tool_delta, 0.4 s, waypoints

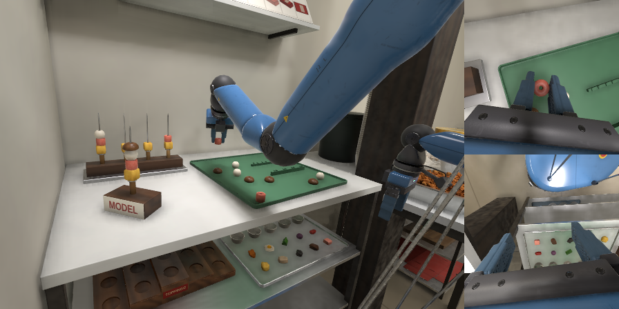R 497 312 636, -4 100 6, -78 0 -62, 94. L -42 173 870, -7 82 58, 99 0 11, 26. Camera 1129, 2 26 97, 100 -6 0

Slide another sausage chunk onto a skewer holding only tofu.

L499386407516499477494
